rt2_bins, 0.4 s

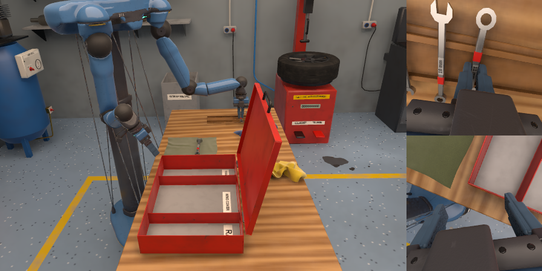R 343 -243 144, 21 39 -90, 88 -47 0, 94. L 422 514 28, 0 0 -100, -86 -51 0, 11. Base. Camera 1235 -1149 834, -49 74 -45, 84 54 -4

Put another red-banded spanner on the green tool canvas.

0 128 128 128 128 128 128 0 128 126 136 128 128 128 232 128 128 128
